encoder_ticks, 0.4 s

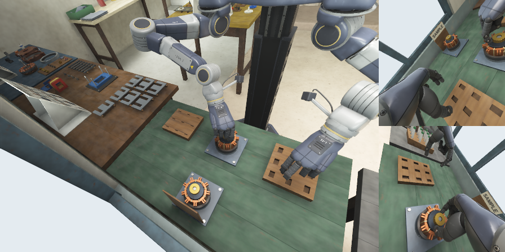R joints 31 97 -106 111 64 -43 46, 425 1 894, 0 0 -100, 67 74 0, 22, tips 16 22 124, 15 72 125, 7 44 69, -9 41 62, -21 40 56. L joints 72 63 -75 112 64 -76 7, 463 242 922, 0 0 -100, -91 43 0, 64, tips 15 -7 124, 23 -86 125, 6 -86 125, -10 -40 66, -21 -39 60. Torso joints 528. Base. Camera 780 165 1441, -46 -45 -77, -53 83 -17
2400,3154,847,3316,2778,1553,2573,22,16,22,124,15,72,125,7,44,69,-9,41,62,-21,40,56,2863,2763,1198,3327,2778,1180,2129,64,15,-7,124,23,-86,125,6,-86,125,-10,-40,66,-21,-39,60,528,0,0,2048

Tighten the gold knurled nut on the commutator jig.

2400,3154,846,3316,2777,1553,2574,7,-5,32,124,34,63,125,7,44,68,-9,41,62,-21,40,55,2863,2763,1198,3327,2778,1180,2129,64,15,-8,124,23,-87,125,6,-87,125,-10,-40,65,-21,-39,60,528,0,0,2048
